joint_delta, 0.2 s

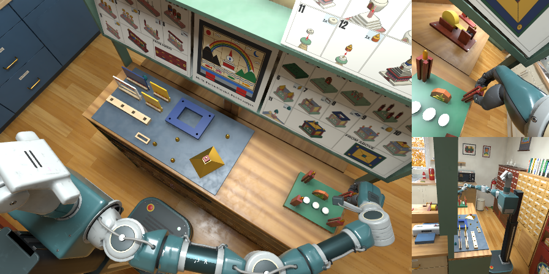R joints 82 71 -83 38 119 -55 -45, 572 -649 116, 10 4 -99, 99 4 10, 14, tips 16 31 124, 23 60 125, 7 60 125, -10 43 56, -22 42 51. Torso joints 692. Base. Camera 183 -367 1027, 30 26 -92, 57 -82 -5

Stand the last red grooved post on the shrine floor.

R498501500502501502500486t501511497i500495498m499495498r500500500l501500500 B500500500
